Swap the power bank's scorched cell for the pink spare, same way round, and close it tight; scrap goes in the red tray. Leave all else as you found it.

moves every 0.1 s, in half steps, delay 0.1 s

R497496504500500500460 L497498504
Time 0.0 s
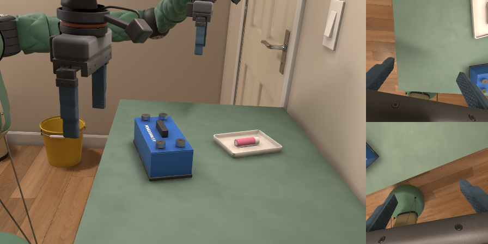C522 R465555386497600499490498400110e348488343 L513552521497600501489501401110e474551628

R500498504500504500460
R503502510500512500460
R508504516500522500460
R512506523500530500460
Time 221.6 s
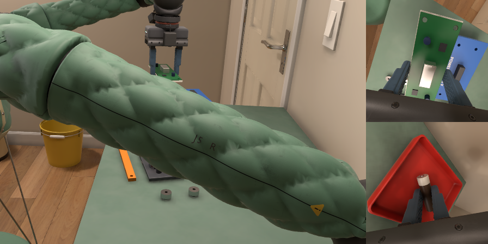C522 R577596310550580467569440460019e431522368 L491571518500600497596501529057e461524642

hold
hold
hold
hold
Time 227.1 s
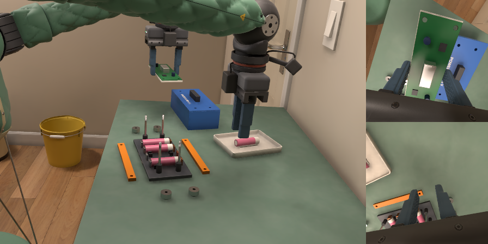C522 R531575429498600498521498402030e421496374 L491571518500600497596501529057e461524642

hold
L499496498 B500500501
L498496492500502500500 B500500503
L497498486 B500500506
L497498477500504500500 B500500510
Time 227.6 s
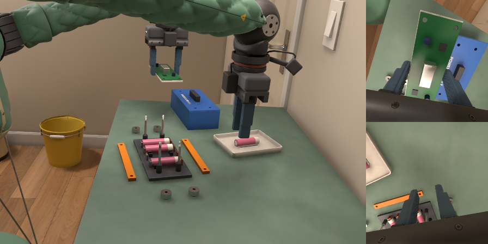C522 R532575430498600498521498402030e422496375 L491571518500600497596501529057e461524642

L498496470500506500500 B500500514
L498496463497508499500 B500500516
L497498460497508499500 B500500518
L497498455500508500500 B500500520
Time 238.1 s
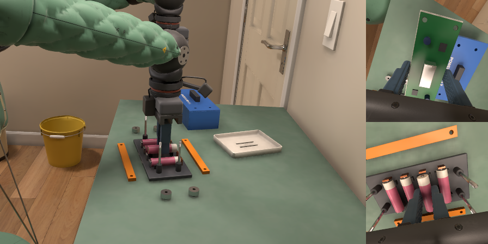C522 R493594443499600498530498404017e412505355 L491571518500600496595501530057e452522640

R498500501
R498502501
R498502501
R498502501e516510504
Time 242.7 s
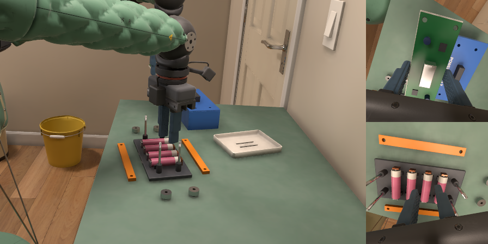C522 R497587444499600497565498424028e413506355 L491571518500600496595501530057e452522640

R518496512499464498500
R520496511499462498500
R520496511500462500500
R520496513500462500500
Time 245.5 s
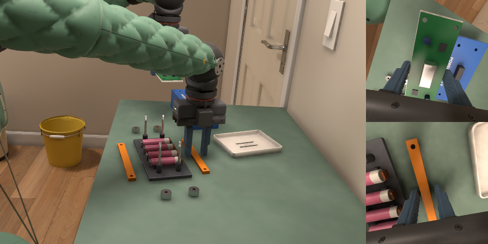C522 R515600454503600498595498530028e430509366 L491571518500600496595501530057e452522640

hold
R494496502
R494498502500502500500
R496498501
hold
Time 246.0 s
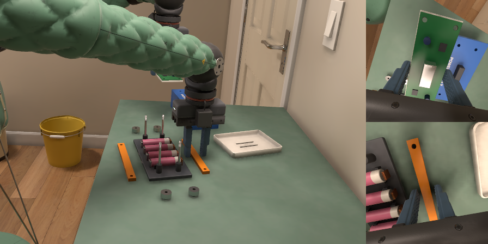C522 R515600454502600498596498529028e430509365 L491571518500600496595501530057e452522640

hold
R496496501500500500494
hold
hold
R499496502500500500494
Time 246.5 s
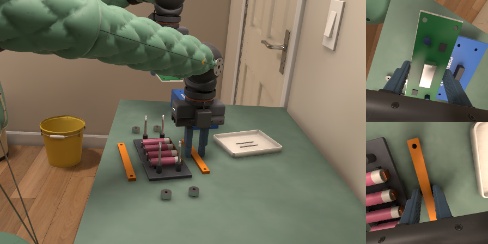C522 R514601453502600498596498529022e430509365 L491571518500600496595501530057e452522640

hold
R499496502500500500494
hold
R498496501500500500494
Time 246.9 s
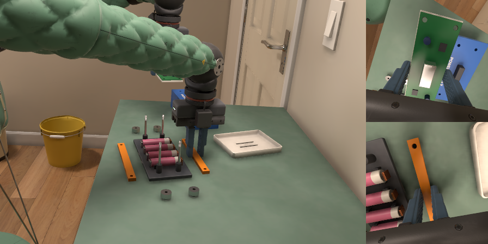C522 R515600454502600499596498529015e430509365 L491571518500600496595501530057e452522640

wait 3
R499490502
R499484502
R498482501
R496482501
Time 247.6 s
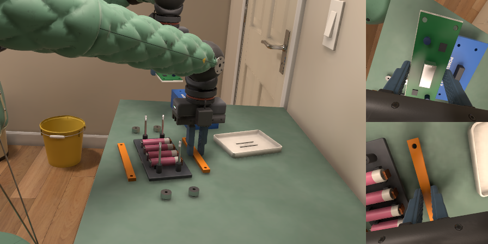C522 R515599454502600499596498529015e429509365 L491571518500600496595501530057e452522640

R496476501
R498468501
R500456500
R499446502
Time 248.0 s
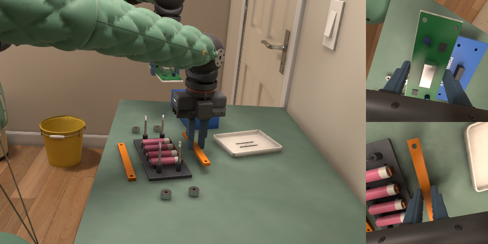C522 R515595453502600499596498529015e428507365 L491571518500600496595501530057e452522640

R495440504
R492442500
R487444497
R478448496
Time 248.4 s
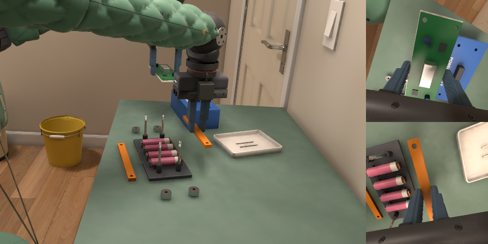C522 R514582453502600499596498529015e424503365 L491571518500600496595501530057e452522640

R464462491
R451478488e480510479
R446492486e478518473
R449500487
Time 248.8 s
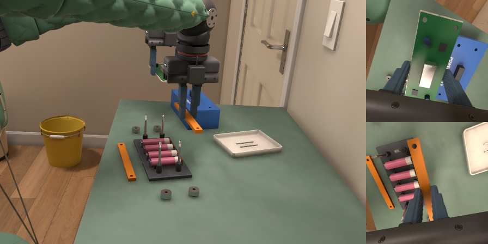C522 R506576451503600499596498529015e417503359 L491571518500600496595501530057e452522640

R465510493
R481516499
R492514502
R498506501
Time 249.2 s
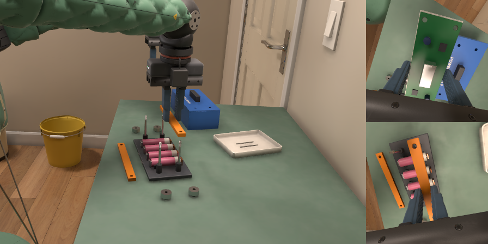C522 R500578449502600499596498529015e415505356 L491571518500600496595501530057e452522640

R498502501
hold
R499500502
R499498502
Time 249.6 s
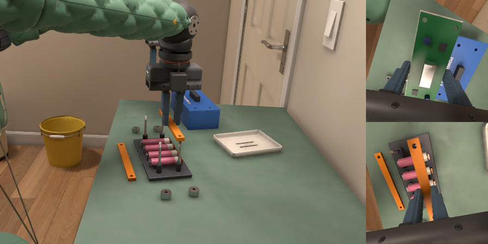C522 R500580449502600499596498529015e415505356 L491571518500600496595501530057e452522640

hold
hold
R499498502
hold
R499500502499498498500
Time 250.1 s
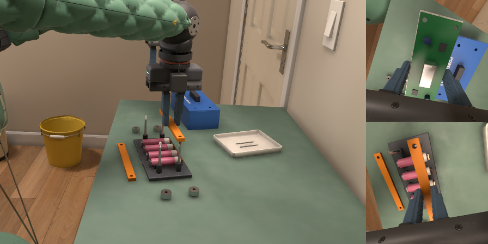C522 R500580449502600499596498529015e415505356 L491571518500600496595501530057e452522640

R499500504
hold
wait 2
R496498501
R496500501
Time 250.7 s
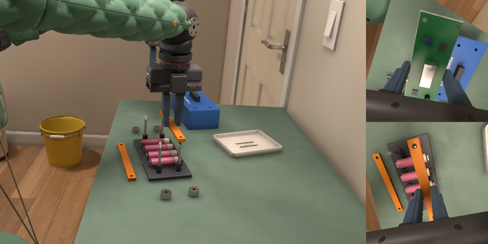C522 R500581449503600498595498530015e415505356 L491571518500600496595501530057e452522640

R498502501
R498504501
R498504501
R497504503
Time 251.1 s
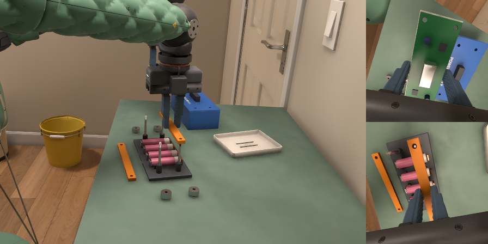C522 R500582449503600499595498530015e415506356 L491571518500600496595501530057e452522640

R497500503
hold
hold
R498502501
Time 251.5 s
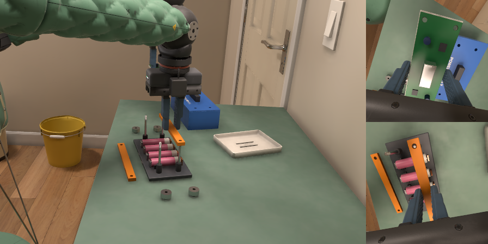C522 R500583449503600498595498530015e415506356 L491571518500600496595501530057e452522640

R499506502
R499512502
R499516502
R499518502
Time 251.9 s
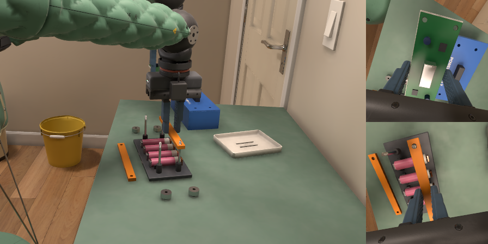C522 R500585449503600498595498530015e416506356 L491571518500600496595501530057e452522640

R499518502
R496516501500500500500
R496516501
R499516502
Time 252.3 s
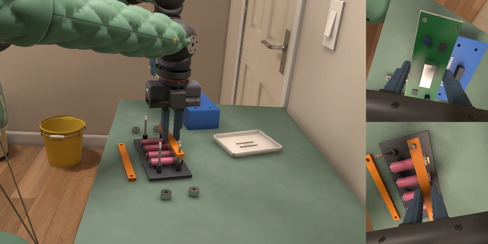C522 R500590449503600498595498530015e417508357 L491571518500600496595501530057e452522640

R499516502e518514505
R499514502
R497508503
R497504503
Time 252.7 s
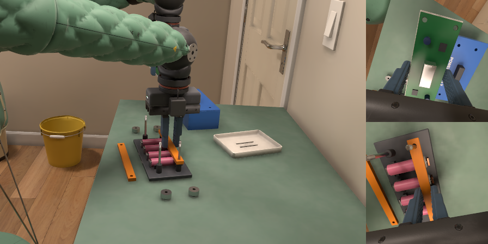C522 R500593449502600498595498530015e418509356 L491571518500600496595501530057e452522640

hold
hold
R497504503500500500514
R496502501500500500513
hold
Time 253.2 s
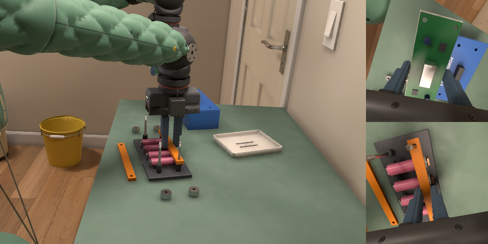C522 R500593449503600498595498530015e418509356 L491571518500600496595501530057e452522640

hold
hold
hold
hold
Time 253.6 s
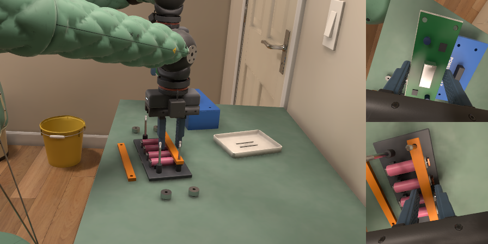C522 R500594449503600499595498530028e418510356 L491571518500600496595501530057e452522640

hold
R499496502
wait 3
R499484502
R496470501
R483462498
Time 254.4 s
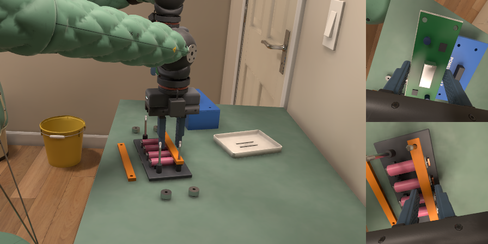C522 R500593449503600499595498530028e418509356 L491571518500600496595501530057e452522640

R467462492
R453472486
R444486484
R441496483e472526472
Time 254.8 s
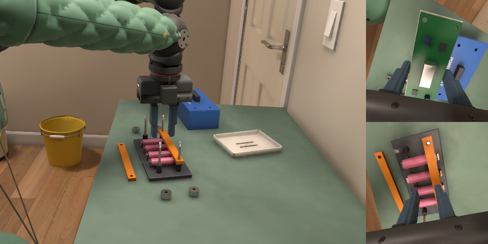C522 R494586447503600499595498530028e412509353 L491571518500600496595501530057e452522640

R442500485e472528472
R442506485e472528474
R447514487e477528477
R461532492
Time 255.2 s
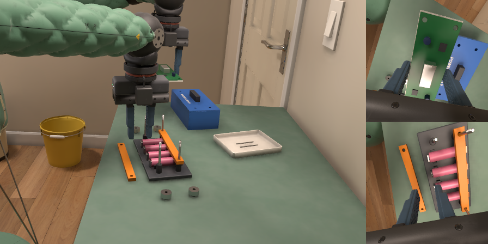C522 R480587443503600499595497530028e401516344 L491571518500600496595501530057e452522640

R476544496
R492540500
R496530501
R496520501
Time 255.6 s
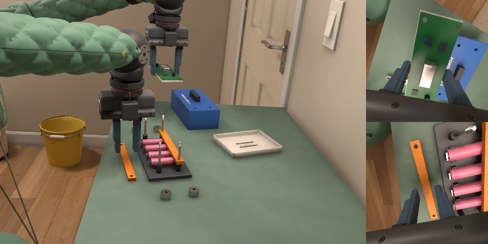C522 R476595442503600499595498530028e401519343 L491571518500600496595501530057e452522640

R494512502
R497508503
R499508502
R498506501
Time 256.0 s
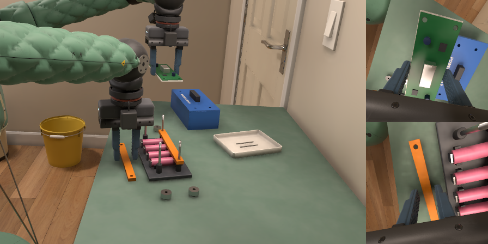C522 R476599442503600498595498530028e402520342 L491571518500600496595501530057e452522640

R498500501
hold
hold
hold
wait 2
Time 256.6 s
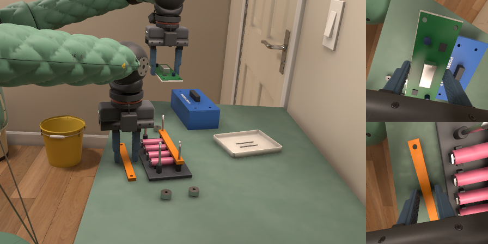C522 R476600442503600499595498530028e402520342 L491571518500600496595501530057e452522640

R500498500500500500494
hold
R499496502
R497496503500500500494
hold
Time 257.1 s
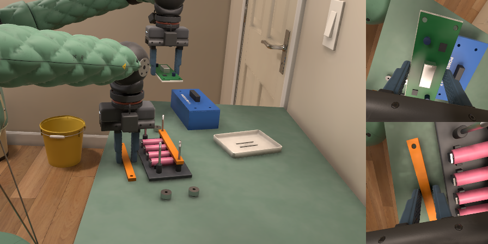C522 R476600442503600499595498530016e402520343 L491571518500600496595501530057e452522640

R498496501500500500494
hold
R498496501500500500494
hold
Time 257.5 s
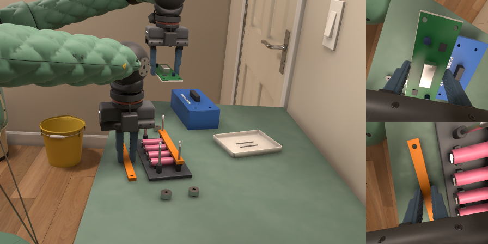C522 R476600442502600499595498530015e402520342 L491571518500600496595501530057e452522640

hold
R497492503
R499486502
R499482502
R499482502
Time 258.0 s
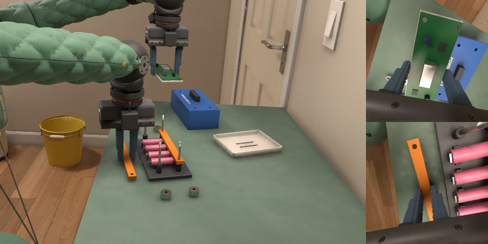C522 R476599442502600499595498530015e402520342 L491571518500600496595501530057e452522640

R499476502e507498504
R499466502e505496505
R500452500e502488506
R500440500e500482506
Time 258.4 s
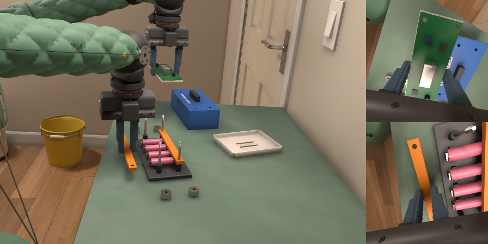C522 R477593442502600499595498530015e401519342 L491571518500600496595501530057e452522640

R501432502e500478508
R505432505e506476513
R519442509e518472520
R535456515e531468529
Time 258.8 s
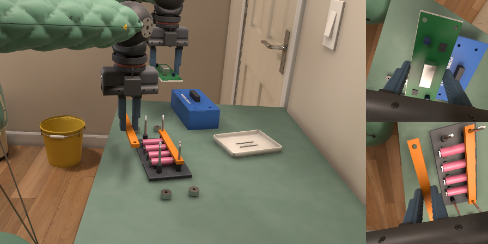C522 R479579443502600499595498530015e400513344 L491571518500600496595501530057e452522640

R548476518e542468534
R552492517e547474535
R539506512e540486526
R519516507e527500515
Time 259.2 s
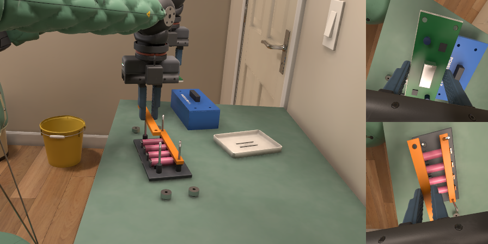C522 R488576446502600499595499530015e405508349 L491571518500600496595501530057e452522640

R505512503e517504508
R498506501
R498502501
hold
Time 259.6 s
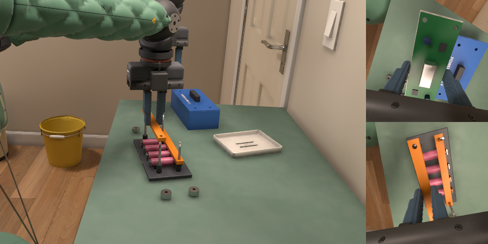C522 R490579446502600499595498530015e408508350 L491571518500600496595501530057e452522640

R499500502
hold
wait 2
R496498501
hold
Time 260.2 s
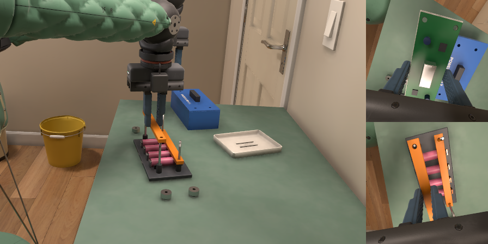C522 R490580446502600499595498530015e408509351 L491571518500600496595501530057e452522640

R495500504
R495500504
hold
hold
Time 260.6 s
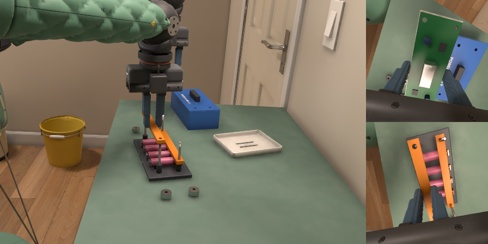C522 R490580446502600499595498530015e408509350 L491571518500600496595501530057e452522640

R498498501
R496502501
R497504503
R497506503
R496504501
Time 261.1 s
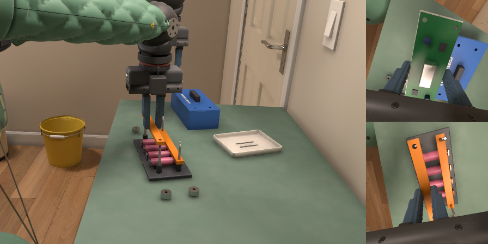C522 R490581446503600499595498530015e408509350 L491571518500600496595501530057e452522640

R496502501
hold
hold
hold
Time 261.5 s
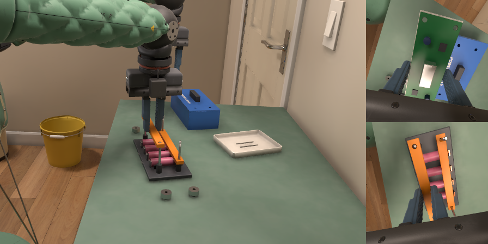C522 R490583446503600499595498530015e408510350 L491571518500600496595501530057e452522640

R496502501
R496506501
R496512501
R496514501
R496518501
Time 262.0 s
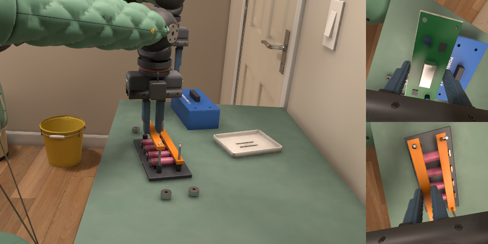C522 R490585446503600499595498530015e408510350 L491571518500600496595501530057e452522640

R497518503
R497518503
R498518501
R498518501
